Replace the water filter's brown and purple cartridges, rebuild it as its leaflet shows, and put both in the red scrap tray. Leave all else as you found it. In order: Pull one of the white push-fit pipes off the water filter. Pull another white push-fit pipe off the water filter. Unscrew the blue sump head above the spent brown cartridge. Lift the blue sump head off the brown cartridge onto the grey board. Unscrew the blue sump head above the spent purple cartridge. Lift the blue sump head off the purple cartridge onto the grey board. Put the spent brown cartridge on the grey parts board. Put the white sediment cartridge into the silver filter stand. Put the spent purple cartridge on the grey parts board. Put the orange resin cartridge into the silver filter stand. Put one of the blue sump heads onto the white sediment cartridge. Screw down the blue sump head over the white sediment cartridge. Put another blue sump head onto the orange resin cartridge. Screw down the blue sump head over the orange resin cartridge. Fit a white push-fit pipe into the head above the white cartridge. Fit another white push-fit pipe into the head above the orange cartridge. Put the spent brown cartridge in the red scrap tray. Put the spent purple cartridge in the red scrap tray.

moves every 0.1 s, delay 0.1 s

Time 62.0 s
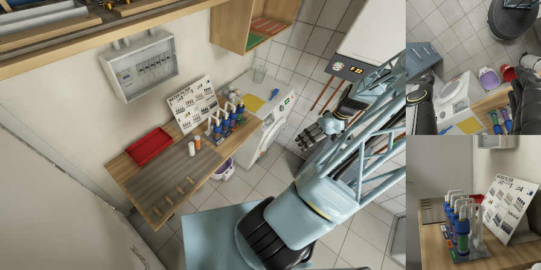C552 R645678381500600500402500481152t500408676i530590678m500590678r470590678e601525313

hold
R491501505500499500500t500503500i500497500m500497500r500497500
R476503513500497500500t500507500i500493500m500493500r500493500
R459506522500494500500t500510500i500490500m500490500r500490500
R448507529500492500500t500510499i500490499m500490499r500490499
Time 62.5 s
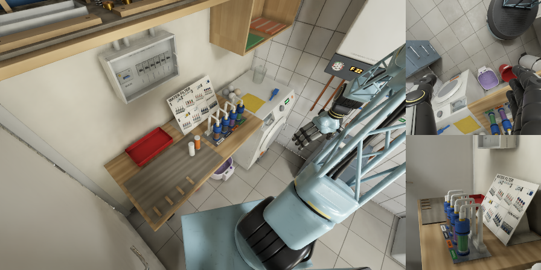C552 R639678384500600500402500479148t500413677i530584679m500584679r470584679e600525314

R443508531500492500500t500509499i500490499m500490499r500490499
R442509531500492500500t500507500i500490500m500490500r500490500
R442509531500492500500t500507500i500490500m500490500r500490500
R442509532500492500500t500507500i500490500m500490500r500490500
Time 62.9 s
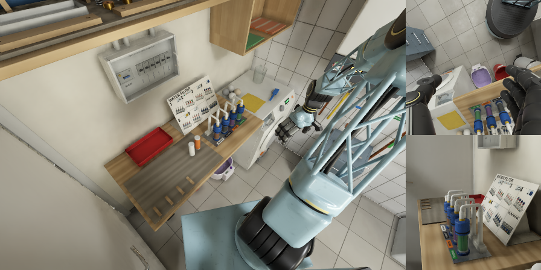C552 R617682396500600500405500468124t500423676i530571678m500571678r470571678e593526323

R442508532500492500500t500507500i500489500m500489500r500489500
R441509532500491500500t500508499i500489500m500489500r500489500
R441508532500491500500t500508499i500489500m500489500r500489500
R442508532501492501500t500509500i500489500m500489500r500489500
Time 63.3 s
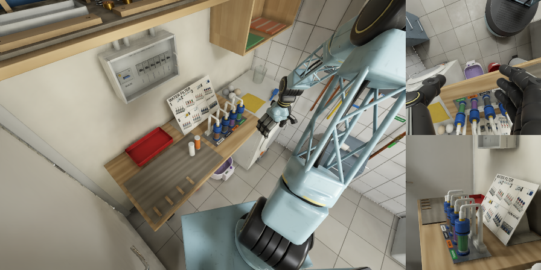C552 R590686411501600499410500456099t500434676i530556678m500556678r470556678e583529336

R443509531501492501500t500509500i500489500m500489500r500489500
R443509531500492500500t500510500i500488500m500488500r500488500
R441509532500492500500t500510500i500488500m500488500r500488500
R441508532501492500500t500510500i500488500m500488500r500488500
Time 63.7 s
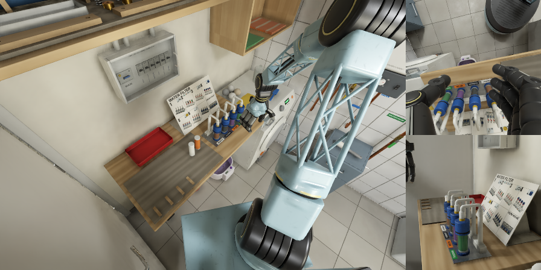C552 R566689424500600499416500446075t500444676i530542678m500542678r470542678e574534347

R442509531501492500500t500510500i500489500m500489500r500489500
R443508531501492500500t500511500i500494500m500494500r500494500
R442509532500492500500t500512500i500495500m500495500r500495500
R442509532500491500500t500512500i500496500m500496500r500496500
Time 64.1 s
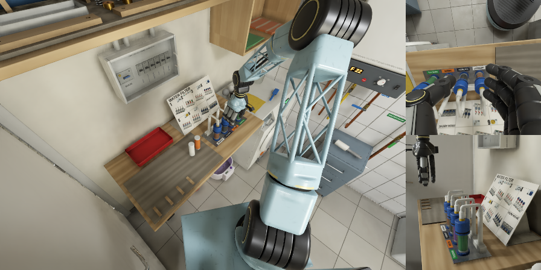C552 R546692435500600500422500438055t500454676i530533678m500533678r470533678e567540356

R443509531501492501500t500512500
R446508529501492501500t500503500
R455506524501494500500t500510498i500493499m500493499r500493499
R467505518501495500500t500503500i500499500m500499500r500499500
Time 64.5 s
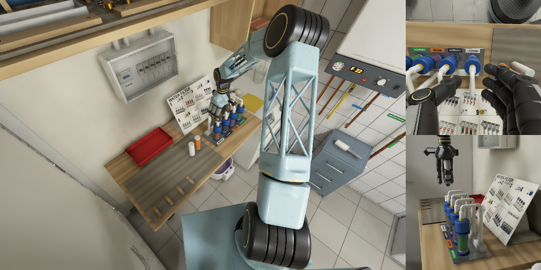C552 R522696449500600499430500429039t500465676i530528678m500528678r470528678e554551368

R481503510t500503500i500499500m500499500r500499500
Rt500501500i500503500m500503500r500503500
Rt500501500
hold
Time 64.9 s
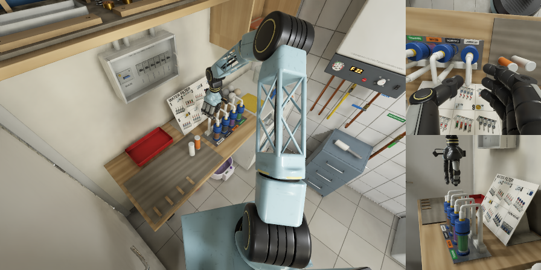C552 R517697451500600500431500427036t500468676i530528678m500528678r470528678e551554370

R500500500
R501502502
R503508506
R506516510500501500500
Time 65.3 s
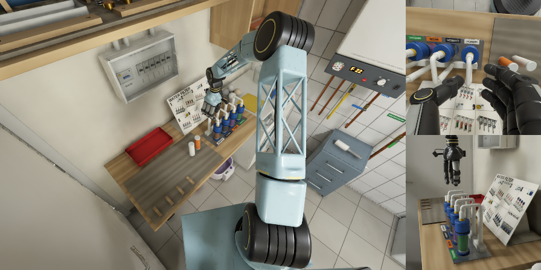C552 R517698452500600500431500427037t500469676i530529678m500529678r470529678e552554371

R505523508
R502524503500501500500
R499520499
R499514500
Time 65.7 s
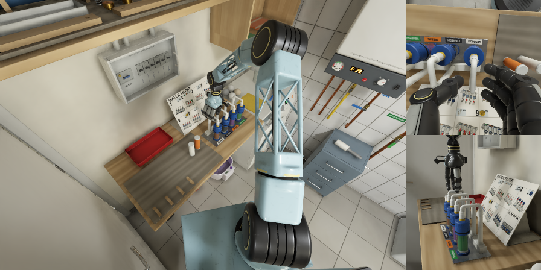C552 R518707454500600500430500428037t500469676i530529678m500529678r470529678e551561375

R500508500
hold
hold
hold
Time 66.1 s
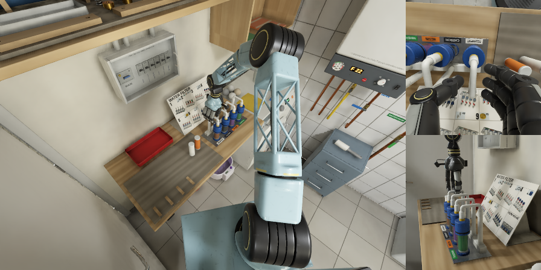C552 R518709454500600500430500428037t500469676i530529678m500529678r470529678e551562376

hold
Rt500503500i500497500m500497500r500497500
Rt500504500i500496500m500496500r500496500
Rt500504500
Rt500504500i500496500m500496500r500496500
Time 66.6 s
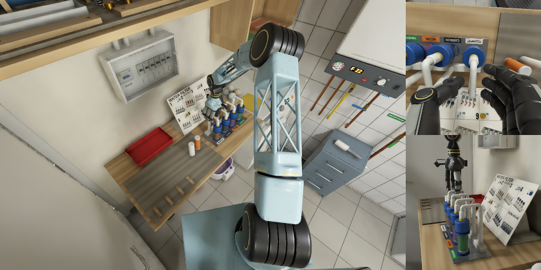C552 R518709454500600500430500428031t500471676i530526678m500526678r470526678e551562376

Rt500504500i500496500m500496500r500496500
Rt500504500i500496500m500496500r500496500
Rt500504500i500496500m500496500r500496500
Rt500504500i500496500m500496500r500496500
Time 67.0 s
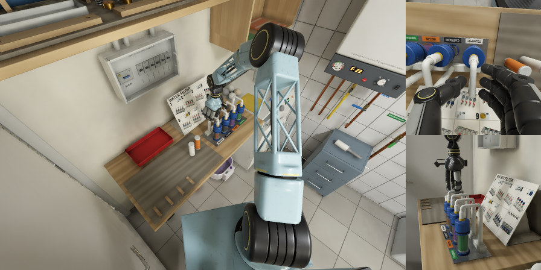C552 R518709454500600500430500428022t500476675i530522678m500522678r470522678e551562376

Rt500504500i500496500m500496500r500496500
Rt500504500i500496500m500496500r500496500
Rt500504500i500496500m500496500r500496500
Rt500504500i500496500m500496500r500496500
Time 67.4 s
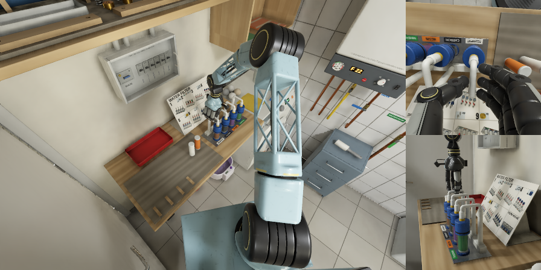C552 R518709454500600500430500428014t500480675i530518678m500518678r470518678e551562376

Rt500499500i500496500m500496500r500496500
Ri500496500m500496500r500499500
Rt500505498i500499499m500499499r500499499
Rt500514495i500496498m500496498r500495498
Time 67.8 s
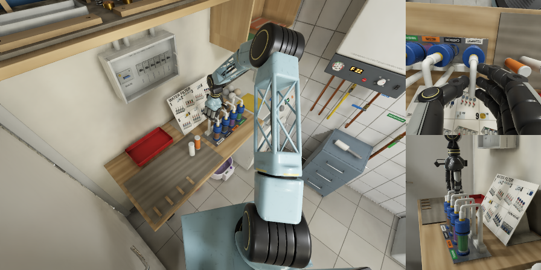C552 R518709454500600500430500428011t500480676i530514678m500514678r470514678e551562376

Rt500521491i500492496m500492496r500491496
R500499500t500520491i500491496m500491496r500490496
R500497500i500490496m500490496
R500494500
R500492500
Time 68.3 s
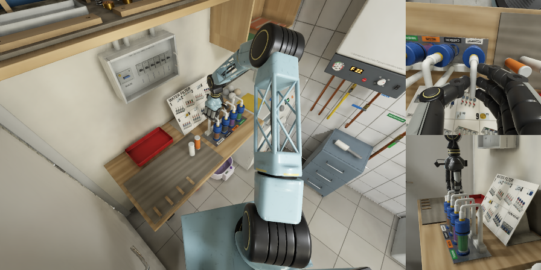C552 R518709454500600500430500428007t500483675i530514677m500514677r470514677e551562375

R500489499
R500490499
R500488500
R500484500
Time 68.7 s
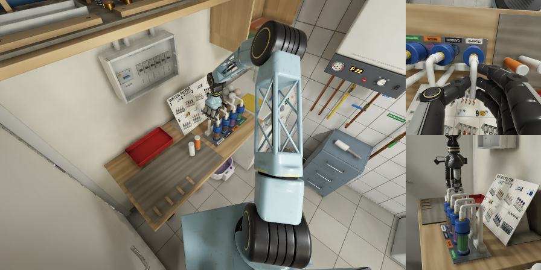C552 R518706454500600500430500428005t500485674i530513677m500513677r470513677e552560374

R500480500
R500484500
R500492500
hold
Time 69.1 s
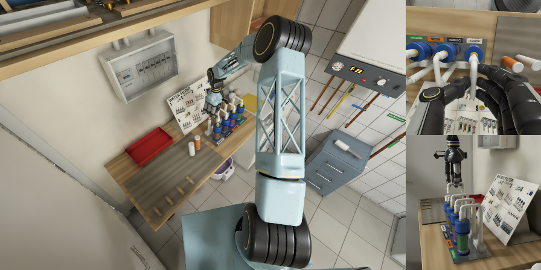C552 R518699454500600500431500428006t500484674i530514677m500514677r470514677e552556372

hold
hold
R500499483
R501499466499500500500
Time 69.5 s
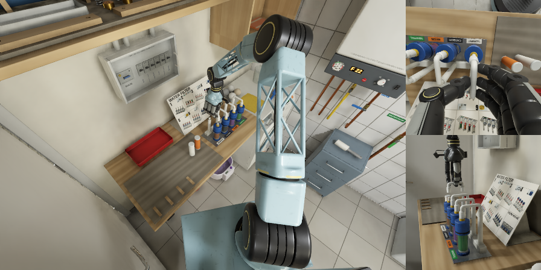C552 R518698454500600500430500428006t500484674i530514677m500514677r470514677e552556372

R502499450
R502502445499500501500e499473478
R502513445
R502525450
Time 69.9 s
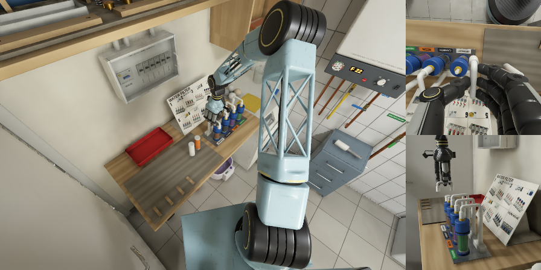C552 R519700432499600500430499428006t500484674i530514677m500514677r470514677e552544363

R501539460498500500500
R501548470
R501553477t500517493r500489496
R501554478
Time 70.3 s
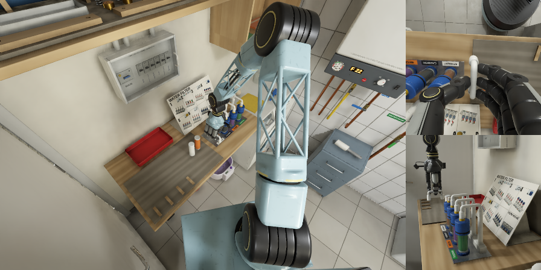C552 R519718418499600498430498428006t500484675i530514677m500514677r470514677e548550367

R501554479
R500552481
R500545489500500500500
R500536494
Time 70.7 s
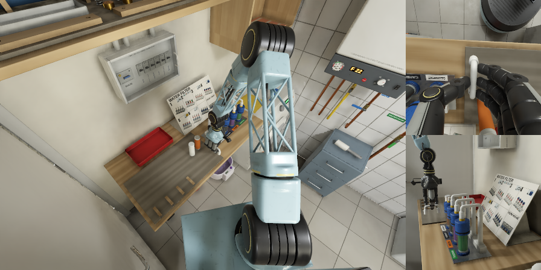C552 R520737411499600498430498428007t500484675i530514677m500514677r470514677e544560375

R501525498
R500516499
R500507500
hold
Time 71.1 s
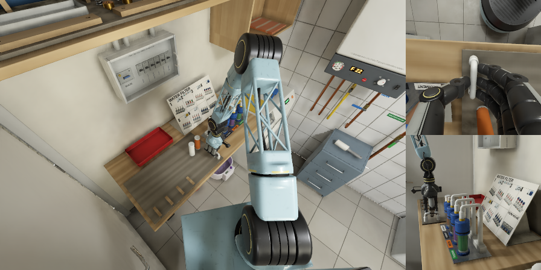C552 R520747411499600498430498428007t500484675i530514677m500514677r470514677e540568380

hold
hold
hold
Rt500509497i500495498m500495498r500495498
Rt500501500i500499500m500499500r500499500
